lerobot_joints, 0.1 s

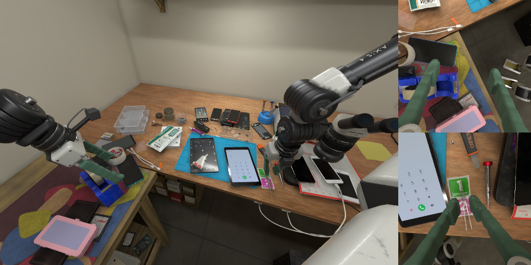R joints -9 128 16 137 -52 -12 5, 404 -450 811, 9 -13 -99, -48 -87 7, 17. L joints 132 27 -90 99 -71 10 -95, 601 70 928, 6 -37 -93, -98 -18 0, 89. Torso joints 325. Camera 226 -38 1323, 66 -34 -67, -46 -89 0
{"right_j1.pos": -8.9, "right_j2.pos": 127.8, "right_j3.pos": 15.7, "right_j4.pos": 137.0, "right_j5.pos": -52.5, "right_j6.pos": -11.7, "right_j7.pos": 4.6, "right_grip.pos": 14, "left_j1.pos": 132.2, "left_j2.pos": 27.3, "left_j3.pos": -89.6, "left_j4.pos": 99.2, "left_j5.pos": -70.7, "left_j6.pos": 9.7, "left_j7.pos": -94.7, "left_grip.pos": 72, "t1.pos": 325.5}

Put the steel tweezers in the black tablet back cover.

{"right_j1.pos": -13.7, "right_j2.pos": 127.5, "right_j3.pos": 15.8, "right_j4.pos": 135.8, "right_j5.pos": -50.4, "right_j6.pos": -15.3, "right_j7.pos": 3.7, "right_grip.pos": 14, "left_j1.pos": 132.2, "left_j2.pos": 27.3, "left_j3.pos": -89.6, "left_j4.pos": 99.3, "left_j5.pos": -70.7, "left_j6.pos": 9.7, "left_j7.pos": -94.7, "left_grip.pos": 72, "t1.pos": 325.4}
